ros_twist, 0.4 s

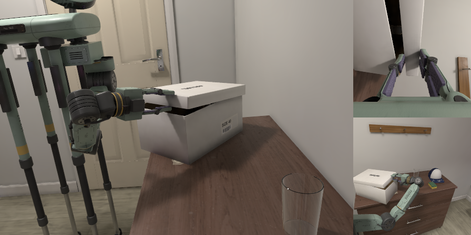R 543 -453 1035, 76 63 -17, 11 13 99, 35. Camera 618 -1272 1255, -5 95 -32, 100 3 -9

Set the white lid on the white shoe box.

twist: {linear: {x: -0.031, y: -0.034, z: -0.016}, angular: {x: 0.05, y: -0.03, z: 0.01}}
gripper: {position: 0.000}
